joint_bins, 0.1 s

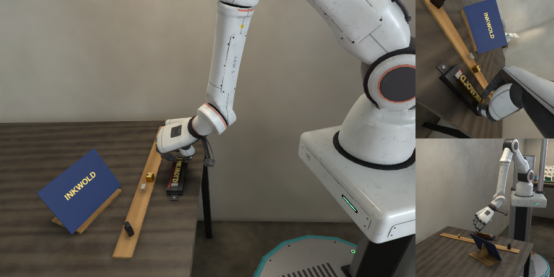R joints 34 40 129 32 -44 -36, 471 -356 46, -13 -48 -87, 95 -32 4, 6, tips 21 47 176, 22 83 178, 9 64 89, -15 61 79, -31 59 72. Torso joints 583. Camera 541 451 663, -18 -81 -56, -97 25 -5

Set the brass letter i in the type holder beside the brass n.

128 128 128 128 128 128 0 128 122 130 127 134 130 128 128 128 128 128 128 128 128 128 128
